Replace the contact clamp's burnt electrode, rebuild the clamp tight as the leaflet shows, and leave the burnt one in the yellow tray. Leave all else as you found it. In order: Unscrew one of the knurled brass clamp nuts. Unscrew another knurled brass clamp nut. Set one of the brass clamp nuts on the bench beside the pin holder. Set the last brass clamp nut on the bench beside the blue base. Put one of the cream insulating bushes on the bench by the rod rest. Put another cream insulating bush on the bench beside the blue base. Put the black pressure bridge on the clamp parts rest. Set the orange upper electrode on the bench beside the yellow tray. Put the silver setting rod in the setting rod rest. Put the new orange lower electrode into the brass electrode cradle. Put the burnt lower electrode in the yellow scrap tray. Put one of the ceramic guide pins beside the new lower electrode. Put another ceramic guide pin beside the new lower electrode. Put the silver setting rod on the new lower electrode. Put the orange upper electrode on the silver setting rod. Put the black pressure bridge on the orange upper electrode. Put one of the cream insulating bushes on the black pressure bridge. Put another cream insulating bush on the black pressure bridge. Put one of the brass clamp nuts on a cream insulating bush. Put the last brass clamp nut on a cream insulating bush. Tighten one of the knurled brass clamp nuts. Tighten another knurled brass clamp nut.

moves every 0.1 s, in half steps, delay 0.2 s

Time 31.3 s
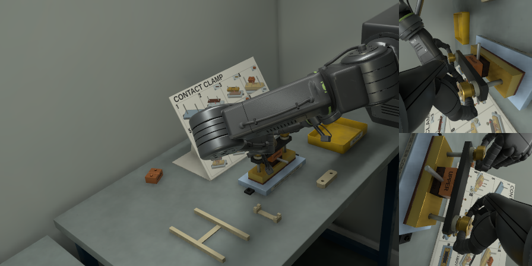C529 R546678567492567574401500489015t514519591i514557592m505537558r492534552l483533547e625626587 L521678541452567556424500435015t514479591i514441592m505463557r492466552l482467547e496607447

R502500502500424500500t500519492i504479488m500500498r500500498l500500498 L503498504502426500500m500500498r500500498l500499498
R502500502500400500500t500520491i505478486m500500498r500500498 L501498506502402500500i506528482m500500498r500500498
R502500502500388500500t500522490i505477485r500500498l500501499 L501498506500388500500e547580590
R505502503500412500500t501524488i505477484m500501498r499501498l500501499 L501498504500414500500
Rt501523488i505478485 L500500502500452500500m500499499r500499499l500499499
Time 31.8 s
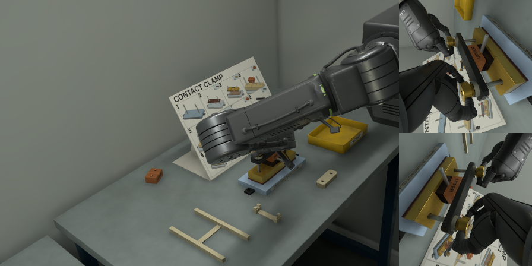C529 R545678566456567560420500441016t515518592i514556593m505537554r492534549l482533544e638613596 L521678541430567525467500406015t514480591i515442592m505463554r492466549l482466544e502618457

Rt501522489i505478486l500501499 Lt504475486i506527483
Rt501521490i505478486r500501499
hold
Ri505479486r500501499l500501500 Lt504476487i506526484r500499499
Rt500511496i502488494 Lt502487495i503515494
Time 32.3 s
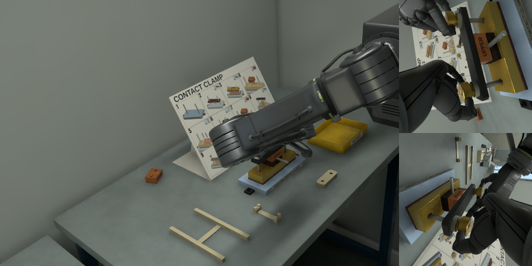C529 R545678566440567544440500420016t515519591i514557593m505538553r492535547l482534543e640609597 L521678540426567503496500400015t513480591i514442592m505462553r492465548l482465543e505622463

R498500500500498500500t500499500i500499500r500499500l500499500 Lt500499500i500501500r500501500
Ri500501500l500499500 Lt500501500i500499500r500501501
Rt500498500i500502500 L500500500t499502500i499498500
R498500500500518500500t499497500i500502500 L498498500499502494500t499502500i499498500
R498500500500552500500t499497500i500502500e480530489 L498498498499504480500t499503500i499497500
R498500498500582500500t498492500i499510499m500499504r500500503l501499502 L495496497499504464500t499508500i499492500m500501503r500500502l500502502
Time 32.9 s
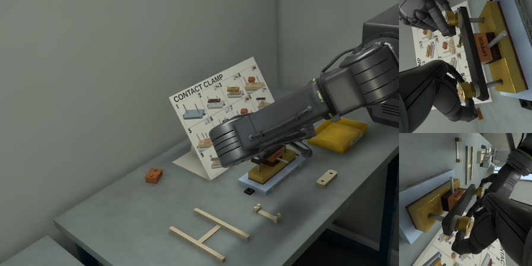C529 R545678566441567545439500421019t516517591i514560593m505538553r492534547l481534543e640610597 L521678540427568503496500400019t513482591i514440592m505462553r492466548l482465543e505622462

R499498496500596500500t498488504i499515501m500499506r500499503l501499504 L497496496499498450500t499514502i499488503m500500505r500502503l500501503
R503496495493596497500t498486509i499517507m500499506r500500506 L499496494500492441500t499516508i499484510m500500505r500501505l500502504
R507494493479584493500t499486512i499516512m500500505r500500504 L501494494500488439500t500514512i500483513m500500505l500500503
R509490495458566488500t501486509i500512510m500500504r500500503l500500503 L501490494500488439500t501512510i500487509m500501504l500500502
R510486497433546485500t500492504r500500502e503488506 L501486492501488439500t502508505m500501504r500499503l501500503e483468466
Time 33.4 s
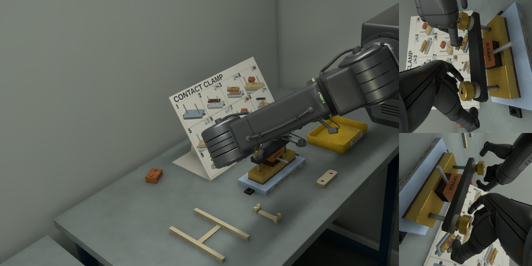C529 R546678567484573566403499477048t513499602i512583603m505536560r492534553l482533547e631622591 L521678539458591500500500400049t512502602i512417604m505463559r492467553l482467547e501618455

R512484500415530488500t500497501i501502501r500500502l500500502e529466522 L501482490504486441500t500504501i500499500l501501502
R515482504404524493500t499499500e550456527 L500482486504484443500
R519484503411532500500r500500501l500500501 L501488482504476455500
R522488499432550506500 L507496479504460473500
R526494486458550506500 L509500480503458490500
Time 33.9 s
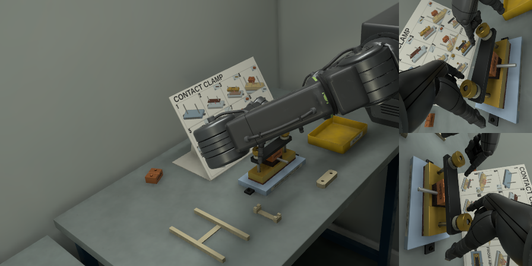C529 R549676566500598519400500500056t513492604i513586605m505536562r492534555l482533549e637617594 L522676537495600499510500401056t513508604i512414605m505463562r492466556l482467550e498612447

R528498470480534503500 L510500486502472498500
R531500465
R536500469
R542500480i499497501 L499500492
R544500496i498495502 L493498481
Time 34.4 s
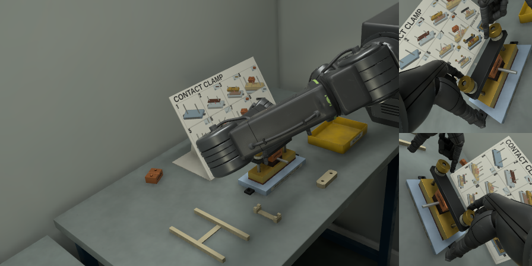C529 R555676560500600500403500523059t513492604i514590603m505536562r492534555l482533550e643620592 L523676535500600500529500404056t512508604i512414605m505463562r492466556l482467550e500616445

R542500514 L490498469
R535500533i497493502 L491498463
R521500546 L500500460
R500500557i492494501e510476511 L513500462
R478502546i494500499e485486508 L526500470i502505502
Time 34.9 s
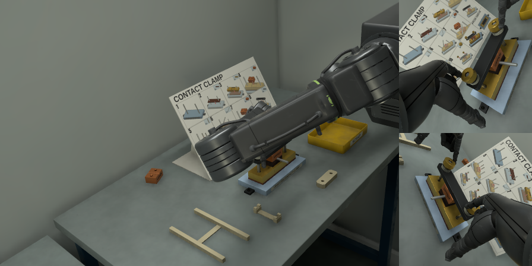C529 R562675562500600500402500522055t513492604i517583606m505536562r492534555l482533550e651618593 L521676529500600501529500404058t512508604i511410603m505463562r492466556l482467550e499614438

R461500524i495502499 L538500481
R455498496i499504499 L548500493i504504502
R464496475i501504499 L558500510i506504502
R481496462i504503500 L551500531i507501501
R498498456i505501500 L521498548
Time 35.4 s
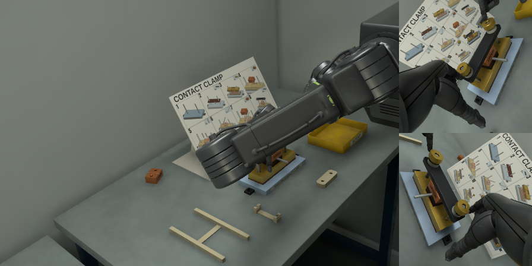C529 R554676566500600500403500523056t513492604i509586604m505536562r492534555l482533550e645617594 L527676525500600501530501405054t512508604i512418606m505463562r492466556l482467550e501616437

R512500456i506498501 L490498546i501497499e494496543
R525500462i505495502 L468498533i498497499
R537498477i503493503 L459498512
R544498494i501492503 L457496494
R542500512i500493503 L463498479i497501500
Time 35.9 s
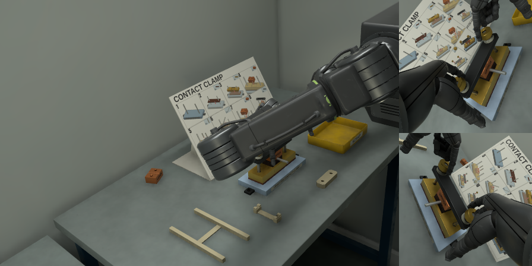C529 R556675559500600500403500523059t513492604i516590603m505536562r492534555l482533550e644620592 L526676533500600500528500404057t512508604i515413605m505463562r492466556l482467550e500616444

R534500529i497492502 L475500465
R518500542i494493502 L492500461i496506502
R497498551i493497500 L508500458i498508502
R477498538i497504499e485486508 L523500464i499509503
R462498517i499506498 L539500474i502508503
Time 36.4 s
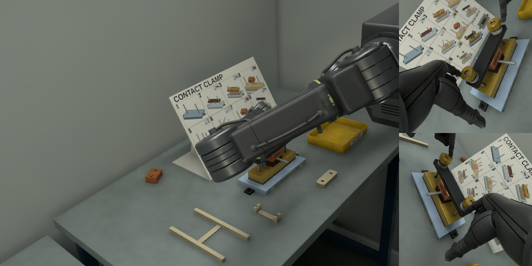C529 R562676565500600500403500523053t513492604i514580607m505536562r492534555l482533550e651617594 L521675528500600500529500404059t512508604i510410603m505463562r492466556l482467550e499614437

R457498494 L547500491i503504502
R462498475i501505499 L554500511i504501501
R475498463i502506499 L539500531
R492498455 L514498542i501496499
R510498454i504499501 L488498542i500495499e496498541
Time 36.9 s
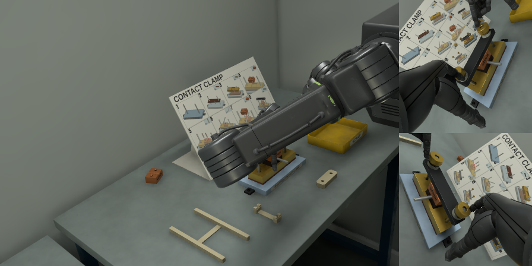C529 R554675565500600500403500524058t513492604i510589603m505536562r492534555l482533550e643618594 L530676527500600500529500404054t512508604i513419606m505463562r492466556l482467550e501617439

R527498462 L468498531i500494498
R539500478i503495502 L458498514i499492498
R544500494i501494502 L455498496i497493498
R540500512i499492503 L461498479i497497499
R534500529i496492502 L473498465i497501500
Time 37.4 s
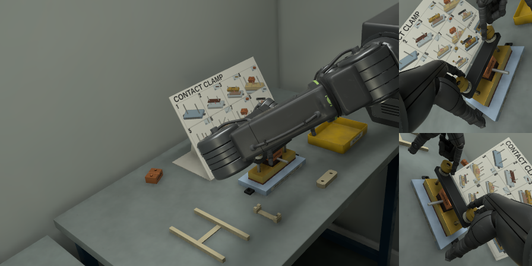C529 R559675559500600500403500523059t513492604i518591603m505536562r492534555l482533550e645620593 L524676533500600500528500404059t512508604i515409603m505463562r492466556l482467550e500616443

R520500544i494492502 L492498459i497503501
R502500554i491492502 L511500462i498505502
R478502547i491499500e485486508 L526500472i500505502
R461500524i495503499 L538500483i502504502
R455498496i498504499 L546500494i503504502
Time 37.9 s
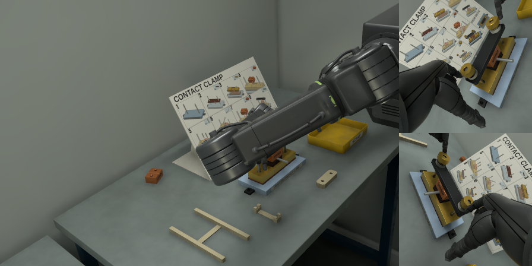C529 R561675567500600500403500523054t513492604i513581606m505536562r492534555l482533550e650616594 L523675526500600500529500404058t512508604i509411603m505463562r492466556l482467550e500614436

R464496473i501505499 L558498510i505505502
R482496460i503506499 L555500531i506504502
R500498458i505503499 L527500549i505498500e498508557
R515498462 L493498548i503496499
R525500466i504496502 L467498535i500496499
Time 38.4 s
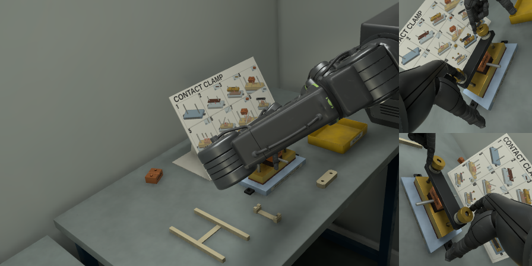C529 R553675563500600500403500524059t513492604i511591603m505536562r492534555l482533550e642618593 L531675529500600500529500404055t512508604i514418606m505463562r492466556l482467550e501618441

R537500477i502494502 L458498514
R545500492i500493502 L459496494i498498499
R544500512i499493502 L467498478
R536500529i497496501 L477498465i497503501
R520500544i495499500 L492500461i496505501
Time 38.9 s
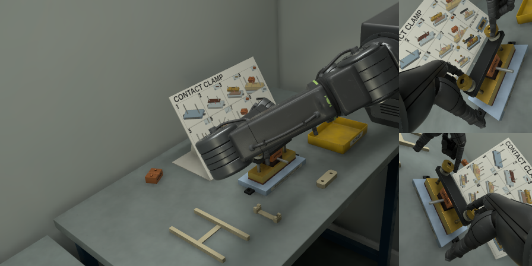C529 R560675559500600500403500522056t513492604i518584606m505536562r492534555l482533550e647619593 L523675532500600500528500404059t512508604i515409603m505463562r492466556l482467550e499615442

R499500551i495503499 L509500460i497507502
R477498540i497504498 L524502466i499509503
R460498518i499505498 L537500475i502509503
R456498492e452506501 L547500489
R464498473i501506498 L558500508i505508503
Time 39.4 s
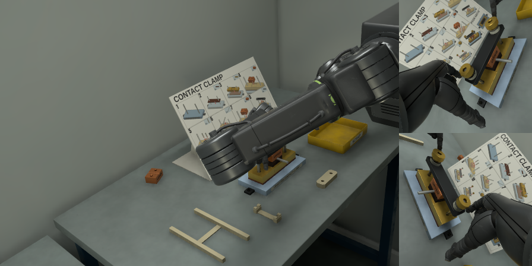C529 R558675568500600500403500523054t513492604i512581606m505536562r492534555l482533550e649616594 L523675525500600500530500405058t512508604i508411603m505463562r492466556l482467550e500614435

R471498470i503508498 L551502531
R475498479i505505499 L523502545i505499500
R478498489i505503500 L490498544i502498500e494496543
R485498496i503502500 L468498531i500495499
Ri500501500 L461498524i499494499
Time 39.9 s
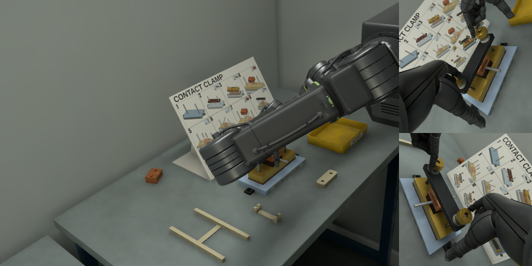C529 R551675565500600500403500523057t513492604i513587605m505536562r492534555l482533550e640618594 L530675531500600500529500404053t512508604i514420606m505463562r492466556l482467550e501618443

Ri499498500 L463498521i498492498
L472498518i496496498
Ri499499500 Li498499499
L496500503i499500500
Li500499500
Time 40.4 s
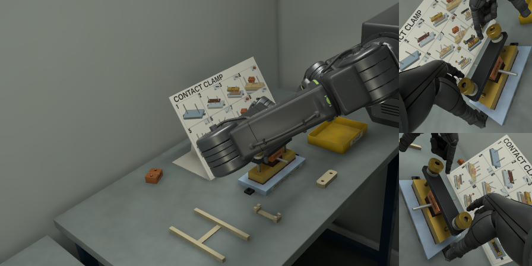C529 R550675565500600500403500523057t513492604i513586604m505536562r492534555l482533550e640618594 L523675536500600500529500404056t512508604i513415605m505463562r492466556l482467550e500616446

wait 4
R500500500
L502498498
hold
hold
R506500497 L497498476
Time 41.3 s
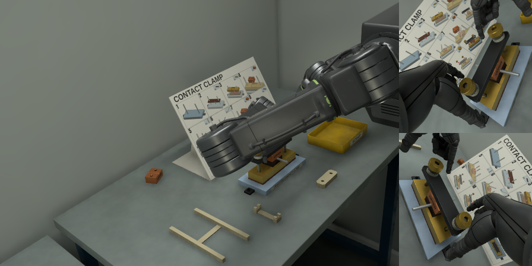C529 R550675565500600500403500523057t513492604i513586605m505536562r492534555l482533550e640618594 L523675536500600500529500404057t512508604i513414605m505463562r492466556l482467550e500616446

R512502496 L492498455
R512502496 L494498444
L501498449
L514500458i500504502
L529500466i501507503
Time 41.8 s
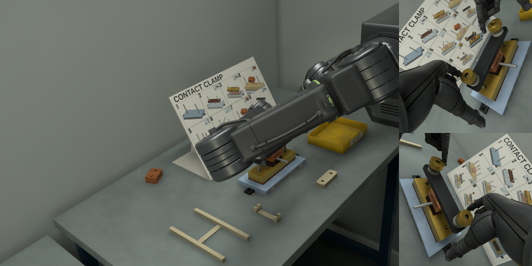C529 R551675565500600500403500523057t513492604i513586605m505536562r492534555l482533550e641618594 L521675529500600500529500404059t512508604i511408602m505463562r492466556l482467550e500614438

R504498497 L543500478i503507503
R506498497 L550500495i504505502
R509500493 L549498519i505503502
R514500488 L538498537i503500500e501516550
R519500477 L510498545i500498499e497504551
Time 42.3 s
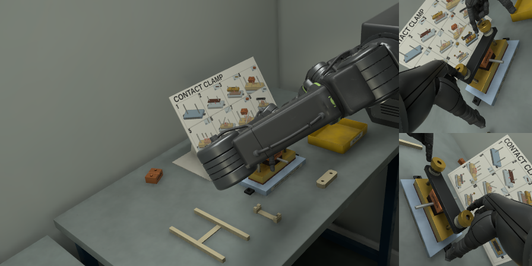C529 R552675564500600500403500523057t513492604i513586605m505536562r492534555l482533550e641618593 L529675525500600500529500404055t512508604i513417606m505463562r492466556l482467550e501617437

R524500470 L486500542i499497499
R532498471 L468498529
R540498482i500495502 L457498512i498494498
R542500500i499492503 L456498492i497495498
R539500517i497491503 L460498475i497497499
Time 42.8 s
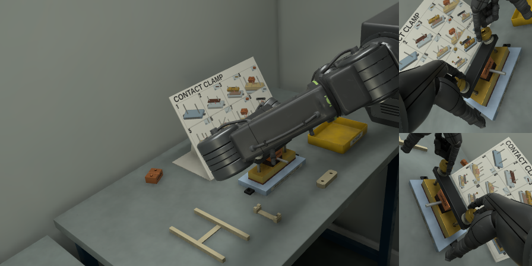C529 R557675559500600500403500523060t513492604i515593603m505536562r492534555l482533550e644620593 L527675533501600500528500404056t512508604i516415605m505463562r492466556l482467550e500616444

R529500534i495490503 L475500463i496501500
R519502548i492491502 L492500457i496505501
R497504553i490494501 L513502462i497508503
R473500540i495501499 L528500468i499510504
R460496516i500504499e460500504 L541500478i502510504
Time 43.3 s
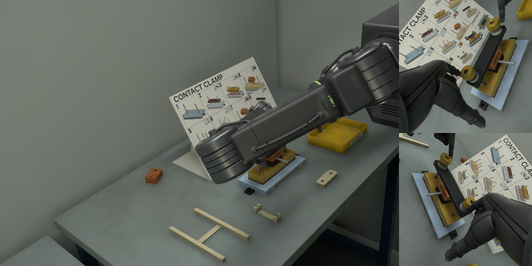C529 R562675566500600500403500522054t513492604i512581606m505536562r492534555l482533550e651616594 L522675527500600500529500404060t512508604i509407602m505463562r492466556l482467550e500614437

R456496492i502505499e452506501 L551500491i503511504
R468496472 L555502514i504509504
R482498460i504505499 L547502536i505504502
R500500456i505502500 L514498544i502498500
R514500456i505499501 L488498542i501494499
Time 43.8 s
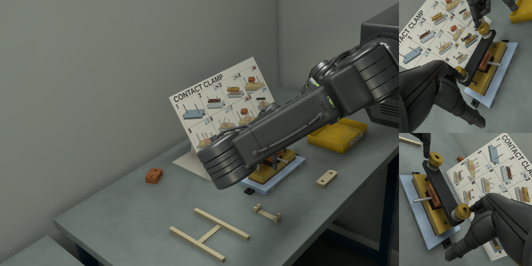C529 R554675565500600500403500524059t513492604i510590603m505536562r492534555l482533550e643617594 L531675529500600500529500404053t512508604i513420607m505463562r492466556l482467550e501618439

R529498464i505495502 L467498527
R539500476i503493503 L457496510i499495498e490482503
R544500498i500492503 L456496492i497495498e490476485
R541502516i498494502 L460498477i496496499
R529500532i496495501 L472500462
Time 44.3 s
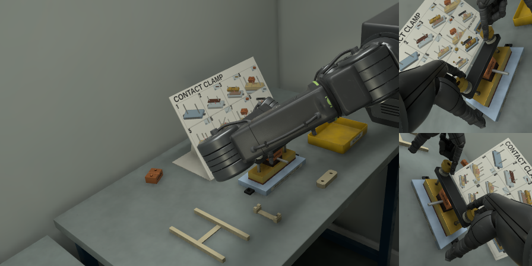C529 R559675559500600500403500523057t513492604i518587605m505536562r492534555l482533550e646619593 L525675533500600500528500404058t512508604i517412604m505463562r492466556l482467550e500616443

R516500544i493496501 L490502455i496504501
R495500547i493500500 L510502458i496508502
R475498538i497503499 L527500466i498510504
R460498514i497504498 L541500476i501511504
R456498492i499504499e452508501 L551500491i503510504
